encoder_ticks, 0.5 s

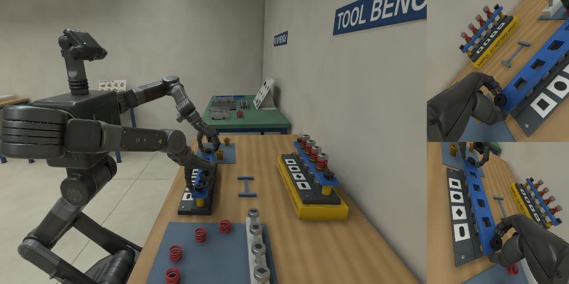R joints 118 52 -125 112 92 -34 11, 469 -165 943, -1 0 -100, 68 74 0, 42, tips 15 18 125, 24 75 125, 6 75 125, -10 40 66, -22 39 59. L joints 108 51 -112 121 58 -57 68, 467 159 943, 1 0 -100, -97 26 0, 42, tips 15 -18 125, 23 -75 125, 6 -75 125, -10 -40 66, -22 -39 60. Torso joints 280. Base. Camera 591 -854 1359, -9 93 -35, 100 8 -4
3385,2640,621,3320,3097,1663,2167,42,15,18,125,24,75,125,6,75,125,-10,40,66,-22,39,59,3277,2626,770,3426,2703,1396,2817,42,15,-18,125,23,-75,125,6,-75,125,-10,-40,66,-22,-39,60,280,0,0,2048

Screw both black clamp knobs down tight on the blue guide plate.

3194,2603,855,3099,3492,1376,1356,42,15,18,125,24,75,125,6,74,125,-10,40,66,-21,39,59,3240,2477,820,3397,2706,1040,3312,42,15,-18,125,23,-75,125,6,-75,125,-10,-40,66,-21,-39,59,280,0,0,2048
